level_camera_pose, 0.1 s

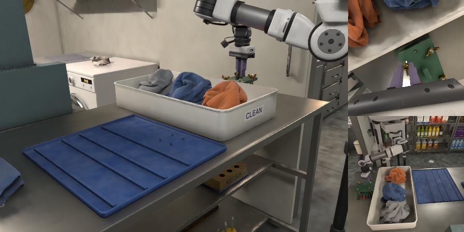R 285 268 1305, -1 100 0, -52 -1 86, 16. Base. Camera 403, -1 33 94, 100 3 0
R571567576499600500448499586016 B500500500

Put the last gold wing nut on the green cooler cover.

R571568576499600500448499586007
